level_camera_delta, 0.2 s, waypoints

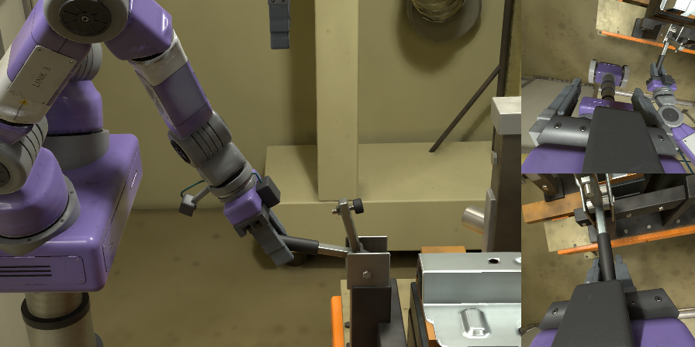R -1 725 1104, 49 87 -2, -4 0 -100, 26. L 11 455 1328, 0 100 0, -4 0 -100, 94. Camera 1744, -2 47 88, 100 5 0

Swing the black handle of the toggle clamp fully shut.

R503488500500500501495 L499500500
